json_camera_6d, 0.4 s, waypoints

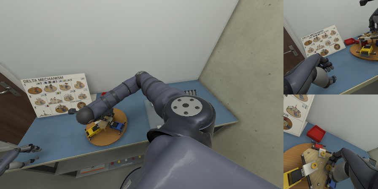R -226 147 610, 0 69 72, 20 -71 68, 17, tips 13 30 124, 23 63 125, 6 62 125, -10 43 56, -22 42 51. L -545 308 488, 27 34 90, 19 90 -40, 20, tips 15 -30 124, 21 -64 126, 4 -64 125, -12 -65 122, -27 -67 110. Base. Head -55 46. Camera 666, 0 -70 -72
{"right": {"position": [-0.226, 0.147, 0.610], "rotation": [-0.980, -0.143, 0.138, 0.198, -0.708, 0.677], "gripper": 0.017, "thumb": [0.013, 0.030, 0.124], "index": [0.023, 0.063, 0.125], "middle": [0.006, 0.062, 0.125], "ring": [-0.010, 0.043, 0.056], "little": [-0.022, 0.042, 0.051]}, "left": {"position": [-0.545, 0.308, 0.488], "rotation": [0.944, -0.277, -0.178, 0.188, 0.898, -0.399], "gripper": 0.020, "thumb": [0.015, -0.030, 0.124], "index": [0.021, -0.064, 0.126], "middle": [0.004, -0.064, 0.125], "ring": [-0.012, -0.065, 0.122], "little": [-0.027, -0.067, 0.110]}, "base": [0.000, 0.000, 0.000], "head": [-0.968, 0.798]}

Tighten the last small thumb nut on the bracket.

{"right": {"position": [-0.226, 0.147, 0.610], "rotation": [-0.980, -0.139, 0.141, 0.198, -0.709, 0.677], "gripper": 0.021, "thumb": [0.013, 0.028, 0.124], "index": [0.024, 0.065, 0.125], "middle": [0.007, 0.064, 0.125], "ring": [-0.010, 0.041, 0.060], "little": [-0.021, 0.040, 0.054]}, "left": {"position": [-0.545, 0.308, 0.488], "rotation": [0.944, -0.277, -0.178, 0.188, 0.898, -0.399], "gripper": 0.019, "thumb": [0.015, -0.030, 0.124], "index": [0.021, -0.064, 0.126], "middle": [0.004, -0.064, 0.125], "ring": [-0.012, -0.065, 0.122], "little": [-0.027, -0.068, 0.110]}, "base": [0.000, 0.000, 0.000], "head": [-0.967, 0.798]}
